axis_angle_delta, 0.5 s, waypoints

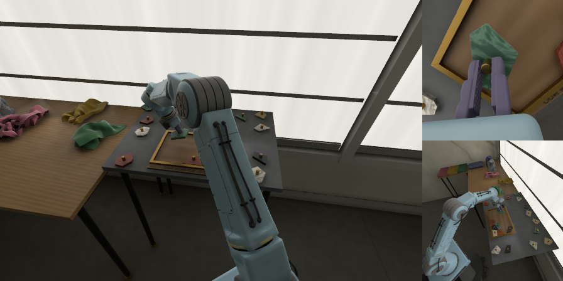R 684 -46 928, 9 -36 -93, -98 -20 -1, 12. Base. Head -27 40. Camera 16 146 1445, 68 -35 -64, -45 -89 0

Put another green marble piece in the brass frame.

position: -7.9 4.5 -1.5; rotation: -0.01 0.03 -1.00 17.8; gripper: 0.8
base: 0.0 0.0 0.0
